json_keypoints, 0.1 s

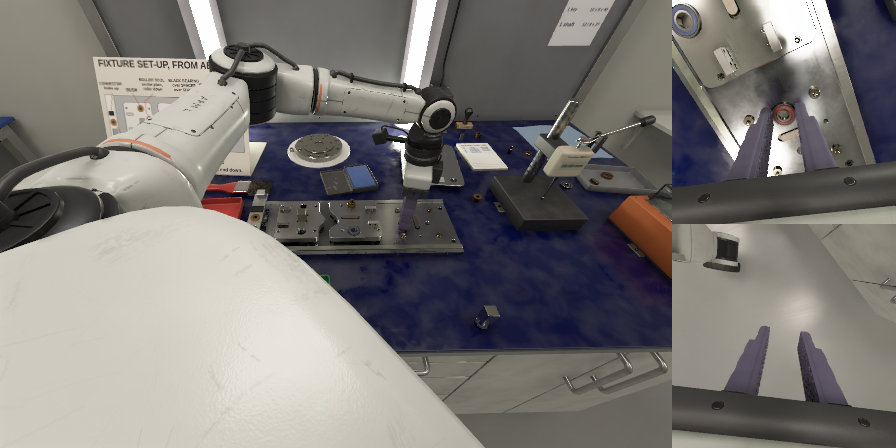R 349 -236 179, 0 0 -100, 100 2 0, 35. L 534 324 26, 0 0 -100, 80 60 0, 27. Base. Head 52 46. Camera 120 63 486, 43 55 -72, 78 -62 0
{"right": {"points": [348.6, -236.3, 299.4, 321.5, -236.7, 179.4, 376.0, -235.4, 179.5]}, "left": {"points": [534.2, 324.9, 146.2, 552.8, 338.6, 26.1, 515.2, 310.2, 26.3]}, "base": [0.0, 0.0, 0.000], "head": [0.902, 0.799]}

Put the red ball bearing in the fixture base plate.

{"left": {"points": [533.5, 325.6, 145.5, 558.0, 343.8, 25.4, 508.5, 306.3, 25.7]}, "head": [0.900, 0.799]}
